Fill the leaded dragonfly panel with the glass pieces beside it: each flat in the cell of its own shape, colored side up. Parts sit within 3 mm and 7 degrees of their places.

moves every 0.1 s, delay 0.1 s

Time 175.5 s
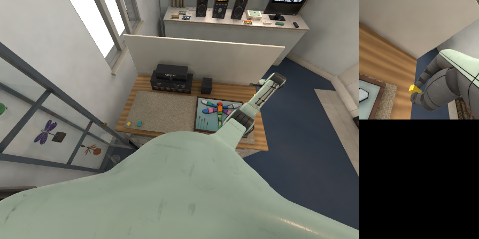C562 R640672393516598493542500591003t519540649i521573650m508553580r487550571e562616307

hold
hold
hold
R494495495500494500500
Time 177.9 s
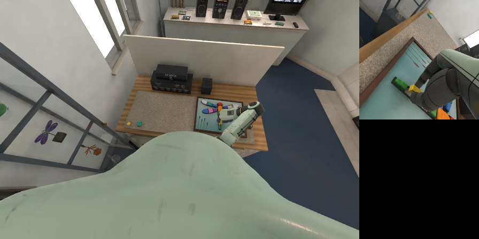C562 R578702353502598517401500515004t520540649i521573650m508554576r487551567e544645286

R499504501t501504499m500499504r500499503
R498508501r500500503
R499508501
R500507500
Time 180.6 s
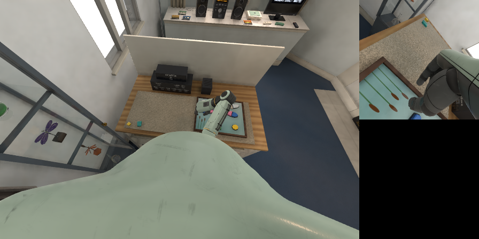C562 R535697367502599517400501505019t519529649i520583650m508551589r487548580e523653287

R434500511501491501500
R434500509500490501500
R434500507500490501500
R434500505501489501500
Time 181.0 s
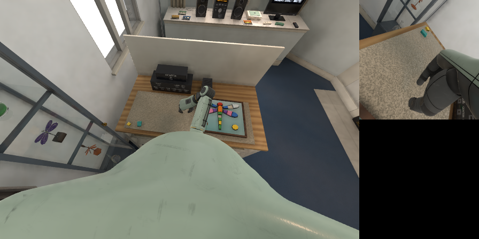C562 R506697371500599517400501492019t519529649i520583650m508552589r487548580e513654288

R433500502500488502500
R433500501500487502500
R433500499500486501500
R434500496500485501500
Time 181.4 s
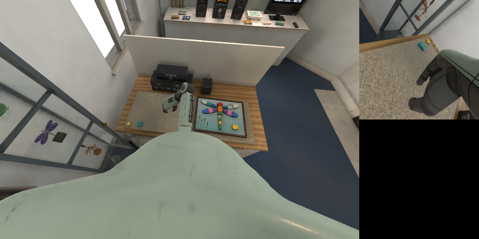C562 R480697372497599516403501477019t519529649i520583650m508552589r487548580e503654291

R434500494500485501500
R434500492501484501500
R434500490501483501500
R435500488500482501500
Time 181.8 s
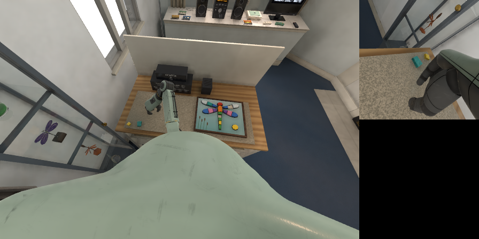C562 R447697369493599515412501452019t519529649i520583650m508552589r487548580e491651296

R436500485500481501500
R437501484500481501500
R440505483500481501500
R447509483500482501500
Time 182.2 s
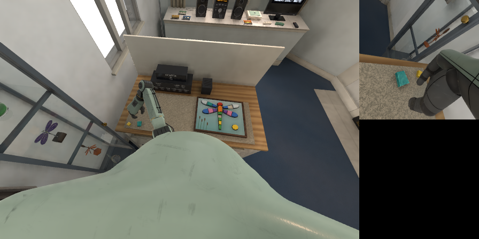C562 R422697364489599513426501432019t519529649i520583650m508552589r487548580e477644302

R463510487500488501500
R480510493500493501500
R493507498
hold
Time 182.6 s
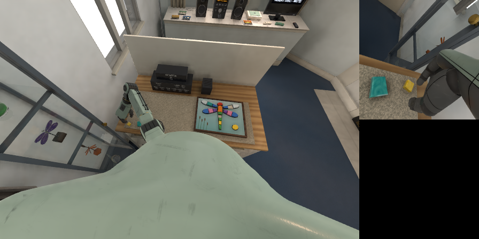C562 R401701357487599510444501417019t519529649i520583650m508552589r487548580e466637306

R501500500
hold
R500500499
R499502495
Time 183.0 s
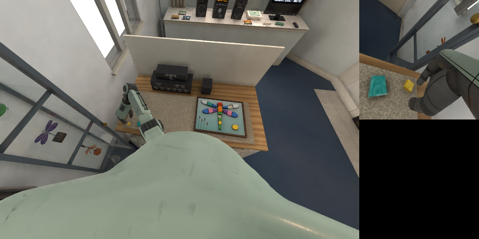C562 R401702357486599510445501417019t519529649i520583650m508552589r487548580e465637306

R497505489500499500500
R496509487
R497512489500499500500
R499514494
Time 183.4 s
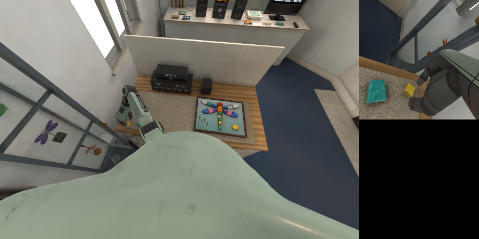C562 R400704353486599510445501416019t519529649i520583650m508552589r487548580e465639303

R500513499t500502500i500497500
R500510500t500505500i501494500
R500506500t500508500i501494500
R500503500t500505500i501493500
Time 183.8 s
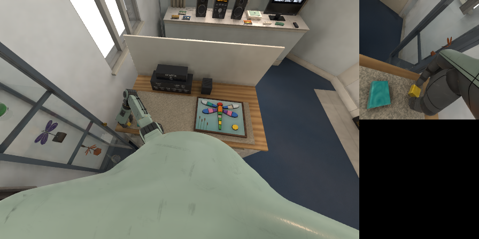C562 R399710351486599510446500416016t519531649i520580650m508552589r487548580e465639303

Rt500504500i501493500
R501502501500500500500t500501500i500497499
Rt501505499i501494498m500500499r500500499
R501499501t501508498i502490497m500500496r500500496
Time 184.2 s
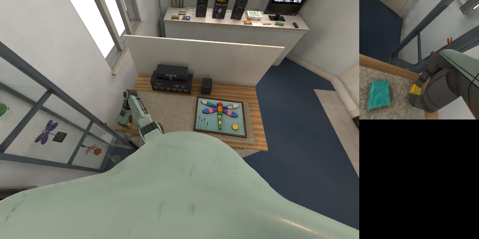C562 R399710352485598509446500416010t519535649i521578651m508552590r487548580e465639303

R500493500t501510497i502488497
R500484500t501508498i501491498m500500496r500500496
R500478500t500505499i500495499m500500496r500500497
R500484500m500500496r500500497
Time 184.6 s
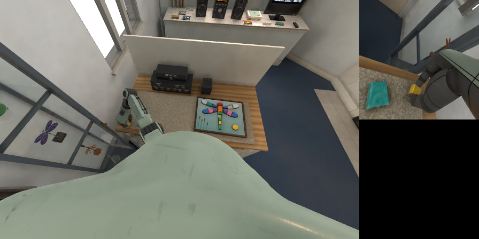C562 R399707351486598510446500416009t520536649i521576650m508552585r487548575e465640302

Rt500506498i500494498m500500496r500501497
R500500500t501505498i501495498m500500496r500501497
Rt501505499m500501498r500501498
R501499500i501496499r500501500
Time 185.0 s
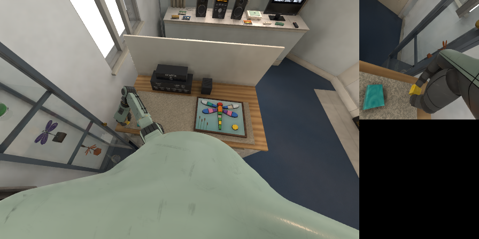C562 R399703351486598510446500416009t519536649i521576650m508553581r487549572e466640302

R507494500500502500500m500500501
R516489501500505500500
R531489503500510500500i500495499
R546491504500514500500t500506499i500493499
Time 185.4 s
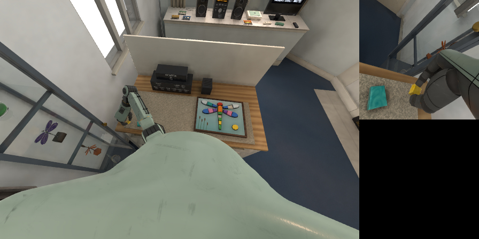C562 R403700352486598510443500418010t520536649i521577650m508553580r487550571e469642300

R557494504500517500500t501507498i501492498m500500499r500500499
R563497505499519500500t500508498i501491498m500501497r500501497
R565500506499519500500t501509497
R566501506500518499500t501511497i501490497m500501498r500501498
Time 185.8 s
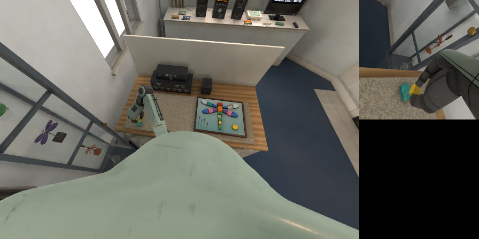C562 R423697354488598513427500432009t520536649i521576650m508553579r487550571e483652291

R567501505500517499500m500500498
R567501505500516499500r500500499
R567501506500516499500
R567501506499515499500
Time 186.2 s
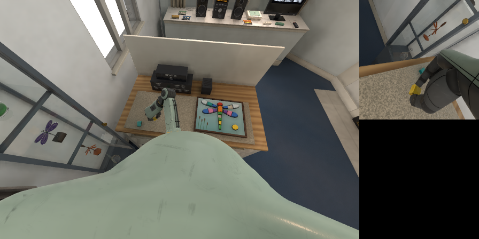C562 R456697357492598516410499457009t520536648i521576650m508554576r487552568e496658282

R567501506499514499500
R567501507500513499500
R567500507500513498500
R567500506500512498500
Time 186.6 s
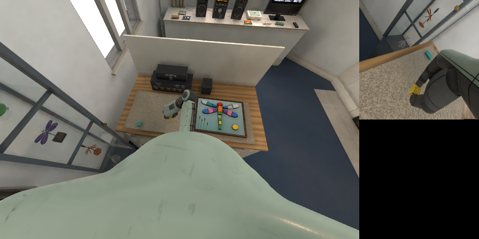C562 R481697359494598517403499475009t520536648i521576650m508554576r487551568e505659279

R567500506500511499500
R567500507500510499500
R567500507500509498500
R567500507500509498500
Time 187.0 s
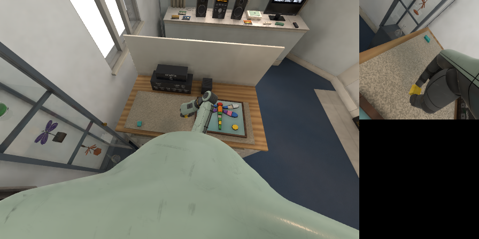C562 R511697362497598518400499493009t520536648i521576650m508554576r487551568e515657281

R567500507500508499500
R567500506499507499500
R568501506499506499500
R568501507500505499500
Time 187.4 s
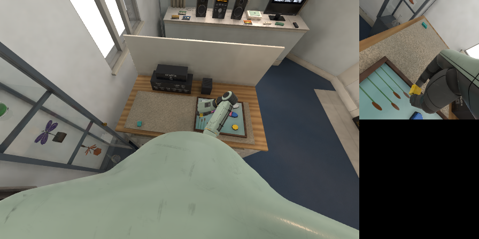C562 R544697365500599517400499507009t520536648i521576650m508554576r487551568e528651287

R562503506500505498500
R554506505500504498500
R544509504
R529510503501501499500
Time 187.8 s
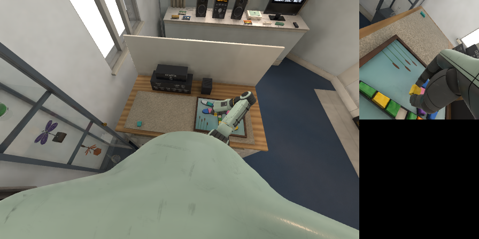C562 R571699368501599517401499514009t520536648i521576650m508554576r487551568e544641295

R516509501
R506505500
hold
Rt501508498i501493498
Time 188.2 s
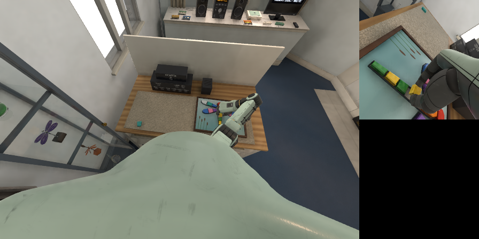C562 R579702368502598517401499515009t520536648i521576650m508554576r487551568e550635298

R500500500t501505499i501496499m500500501
R501502500t501504499m500500503r500499502
R501505500r500499503
R501507500t500504499m500499503
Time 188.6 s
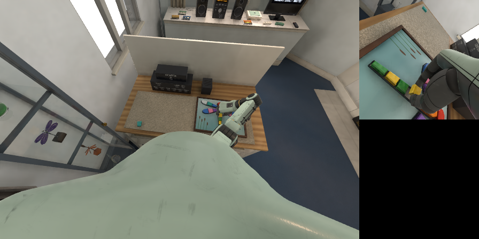C562 R580703368502598517401500515010t520536648i521576650m508554576r487551568e550635298

R500508500r500500502
R500507500
R500506500
R500504500
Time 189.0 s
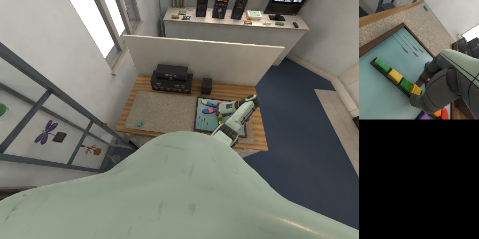C562 R580706368502598517401500515009t520536648i521576650m508553580r487550571e551634298

R500503500
Rt500503499i500497499m500500501
R500501500t500501500i500499500m500500501
Rt500499500i500501500m500500499
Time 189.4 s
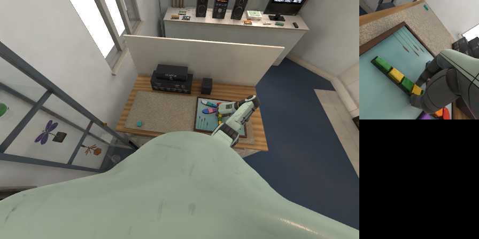C562 R580707369502598518401500515009t520536648i521576650m508553580r487550571e552634299

Rm500500499
Rt500499500i500501500
Rt500499500i500502500
Rt500497500i499504500
R500498500
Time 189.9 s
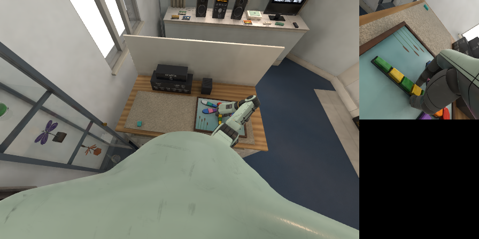C562 R580707369502598518401500515012t519534648i521578650m508553579r487550571e551634299

R499489500i499504500
R497482500i500501500m500500503r500499503
R490483499499499500500m500501505r500498505
R479486499t500497500i499502500m500500505r500499506
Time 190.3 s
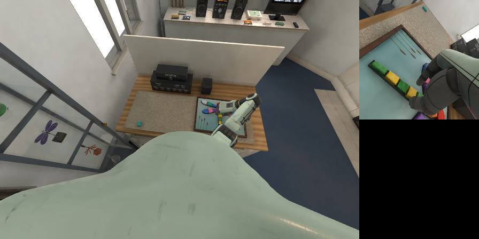C562 R579702368503598517401500514016t519532648i520582650m508552581r487550573e550635297

R464489498499498500500t500495500i499504500m499501504r500499505
R451492497498498500500t500495500
R441495496498498501500m500500503
R434498495498497501500m500500502r500500501
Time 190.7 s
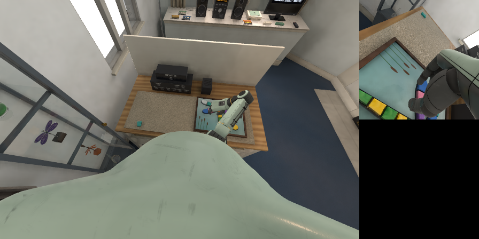C562 R562697367503599515401501512023t519527648i520585650m508553586r487548579e540644293

R431499495497496501500m500500502
R431500495497496501500m500500502
R431501495498497501500
R431501495498497501500
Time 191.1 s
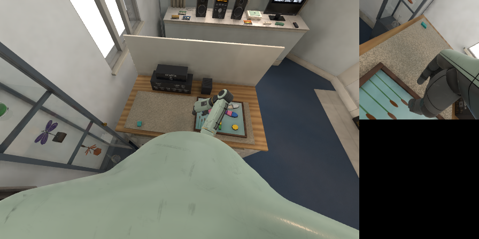C562 R535697365502599512400501507024t519526648i520586650m508553588r487548580e524653287

R431500495498497502500m500500501
R431500495498497502500
R431500495498497501500
R431500496498497501500
